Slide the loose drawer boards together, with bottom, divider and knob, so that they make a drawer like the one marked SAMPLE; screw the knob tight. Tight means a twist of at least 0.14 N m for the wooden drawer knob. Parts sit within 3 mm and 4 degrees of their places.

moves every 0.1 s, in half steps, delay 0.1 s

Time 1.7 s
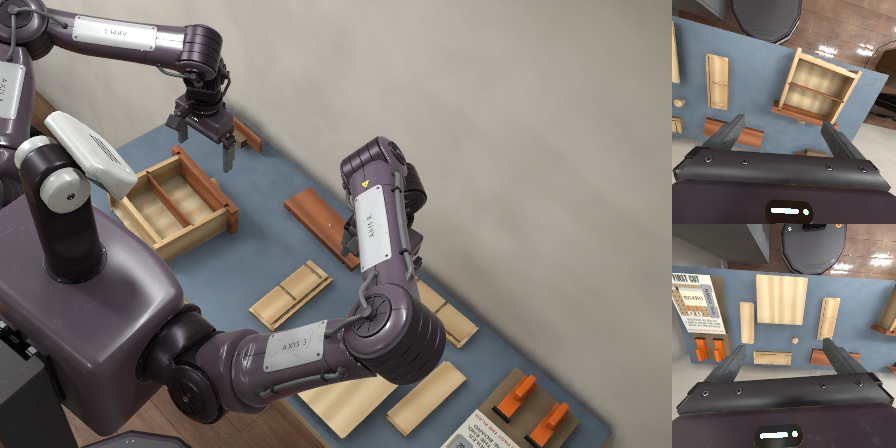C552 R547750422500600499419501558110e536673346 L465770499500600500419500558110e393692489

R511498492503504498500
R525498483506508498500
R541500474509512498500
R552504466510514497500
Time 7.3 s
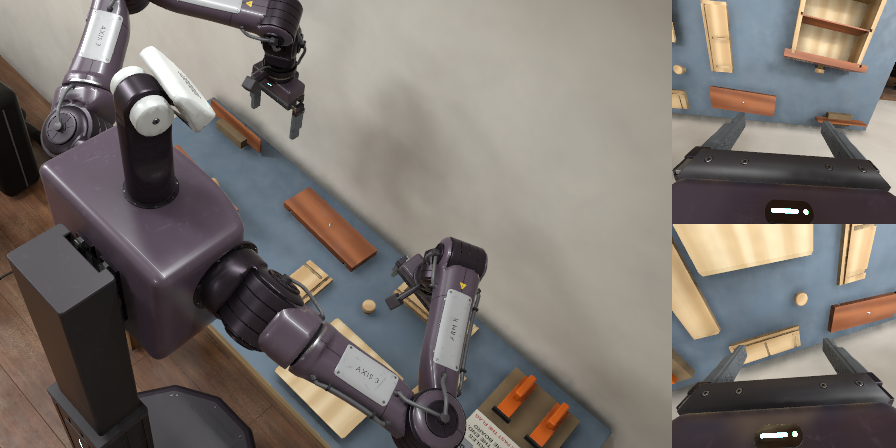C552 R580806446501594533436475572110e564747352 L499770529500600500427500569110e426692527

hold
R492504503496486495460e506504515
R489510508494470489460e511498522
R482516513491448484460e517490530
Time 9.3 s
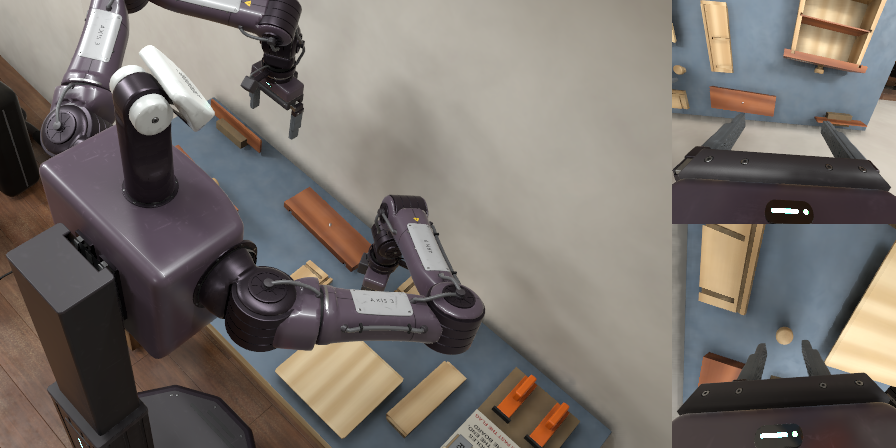C552 R562829459500600499466500406050e573735391 L499770529500600500427500569110e425692527

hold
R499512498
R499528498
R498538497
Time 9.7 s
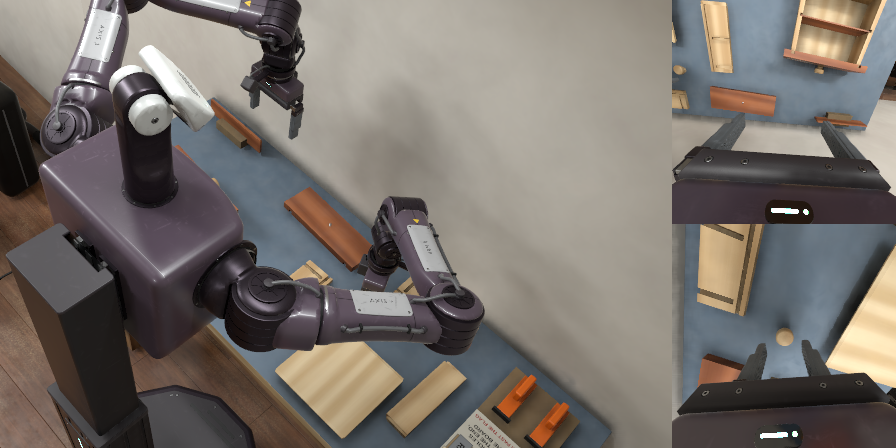C552 R562831458500600500466500406050e573735391 L499769529500600500427500569110e425692527

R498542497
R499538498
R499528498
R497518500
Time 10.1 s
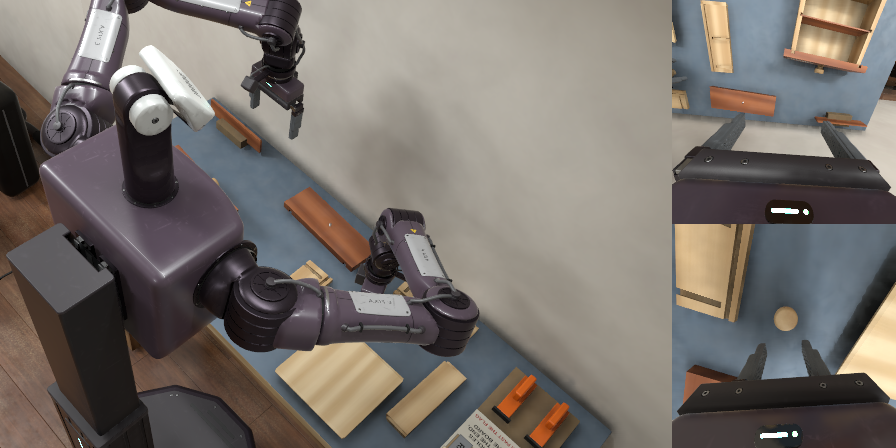C552 R562839458500600500466500406050e572740392 L499770529500600500427500569110e425692527

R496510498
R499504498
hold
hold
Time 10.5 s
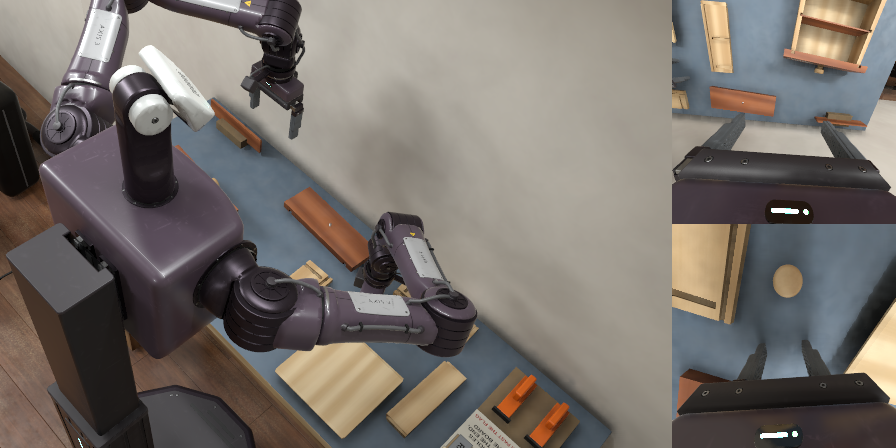C552 R562842458500600500466500406050e572741393 L499770529500600500427500569110e425692527

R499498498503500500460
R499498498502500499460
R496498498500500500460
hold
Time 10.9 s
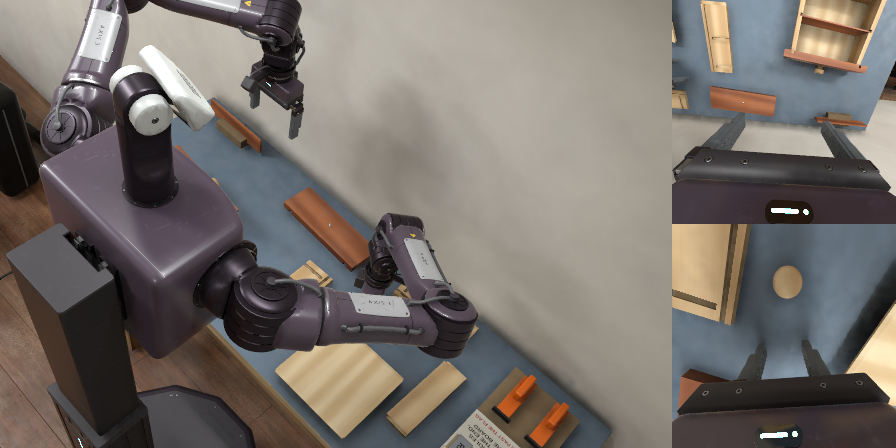C552 R562842458500600500466501406050e572741392 L499769528500600500427500569110e425692527

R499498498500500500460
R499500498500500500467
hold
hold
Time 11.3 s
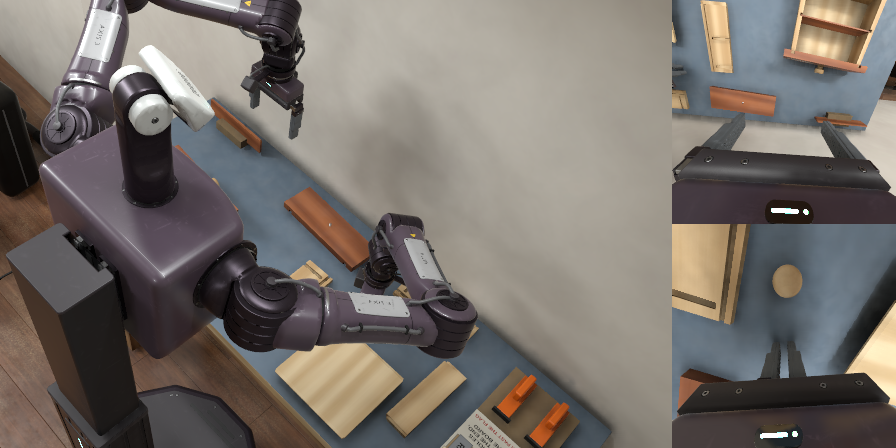C552 R562842458500600500466500406010e572741392 L499770529500600500427500569110e425692527

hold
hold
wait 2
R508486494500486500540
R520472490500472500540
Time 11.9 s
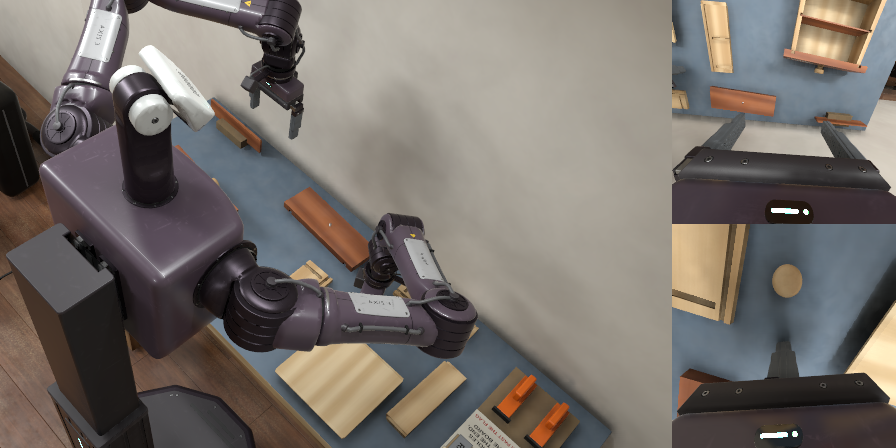C552 R562842458500600500466500406000e572741392 L499770529500600500427500569110e425692527

R535454483500452500540
R548438477499434498540
R557428472499424498540e507446472
R555430471500420500527
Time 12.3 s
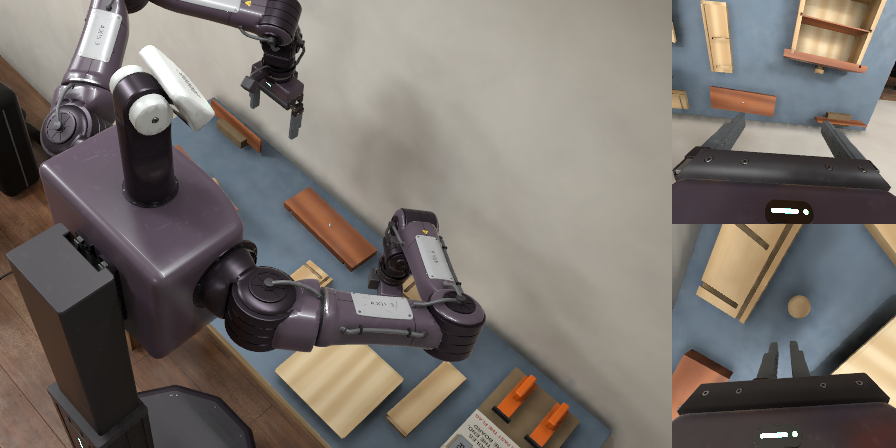C552 R569832455500600500501500400024e573735387 L499770529500600500427500569110e425692527

R546452475500432500500
R534482482500450500500
R520512490500472500500
R506532498500490500500
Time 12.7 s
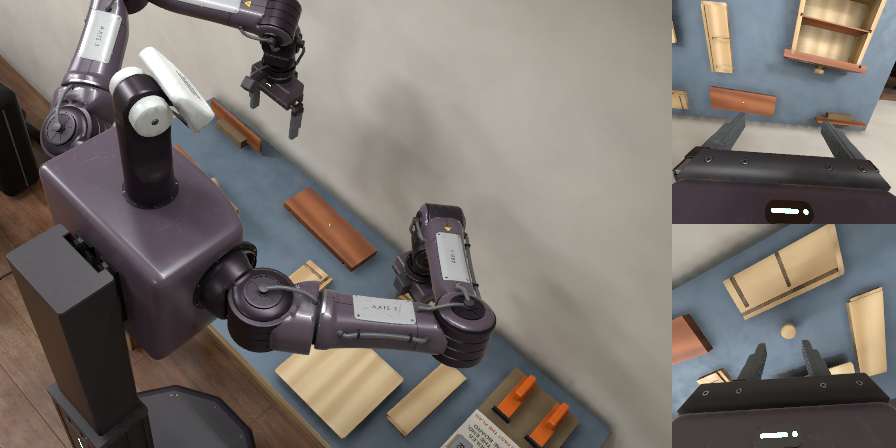C552 R580822450500600500549500413051e574727381 L499769528500600500427500569110e425693527

R500530500
R497518500499500498500
hold
R496500498
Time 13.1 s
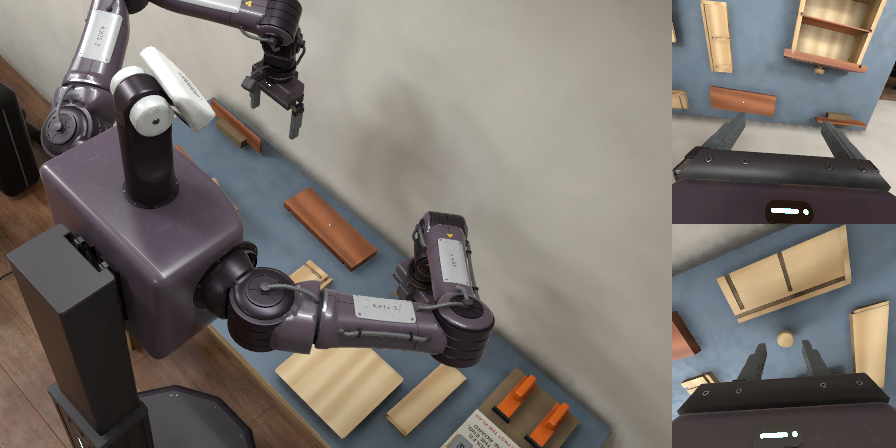C552 R581828450500600500553500415051e574729383 L499770529500600500427500569110e425693527

hold
hold
R498512497
R495526494
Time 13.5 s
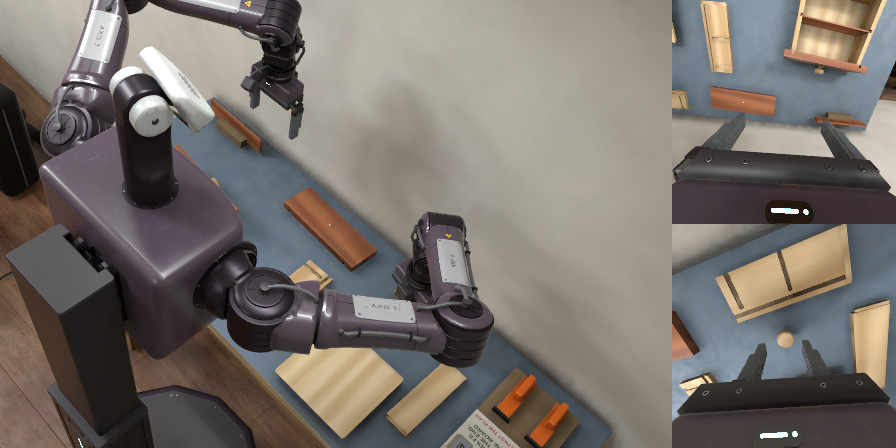C552 R581829450500600500553500415051e574729383 L499769528500600500427500569110e425692527

R494536492
R494540495
R495538496501500502500
R496530498
